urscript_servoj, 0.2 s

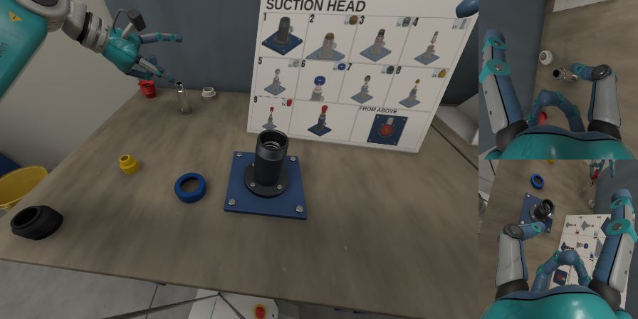R joints 71 74 -67 135 90 -40 91, 363 -111 285, 18 68 -71, 97 -25 0, 56, tips 0 -35 123, 87 0 115, 0 34 123, 17 0 79. L joints 16 26 8 99 -129 77 -120, 533 325 125, 58 -44 -69, -59 -81 2, 52, tips 0 33 123, 88 0 115, 0 -33 123, 17 0 79. Torso joints 491. Base. Head 16 48. Camera 152 22 303, 64 18 -74, 27 -96 0
servoj([1.2328, 1.2900, -1.1721, 2.3589, 1.5641, -0.6994, 1.5969]) # right
rq_move(142) # right
set_thumb([0.000, -0.035, 0.123]) # right
set_index([0.087, 0.000, 0.115]) # right
set_middle([0.000, 0.034, 0.123]) # right
set_ring([0.017, 0.000, 0.079]) # right
servoj([0.2804, 0.4503, 0.1312, 1.7355, -2.2444, 1.3398, -2.1016]) # left
rq_move(149) # left
set_thumb([0.000, 0.033, 0.123]) # left
set_index([0.088, 0.000, 0.115]) # left
set_middle([0.000, -0.033, 0.123]) # left
set_ring([0.017, 0.000, 0.079]) # left
set_torso([0.491])
set_base([0.000, 0.000, 0.0000])
set_head([0.2779, 0.8371])

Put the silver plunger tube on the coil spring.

servoj([1.2343, 1.2902, -1.1710, 2.3593, 1.5662, -0.7004, 1.5974]) # right
set_thumb([0.000, -0.035, 0.122]) # right
set_ring([0.017, 0.000, 0.080]) # right
servoj([0.2831, 0.4391, 0.1234, 1.7047, -2.2612, 1.3060, -2.1079]) # left
set_ring([0.017, 0.000, 0.080]) # left
set_torso([0.490])
set_base([0.000, 0.000, -0.0001])
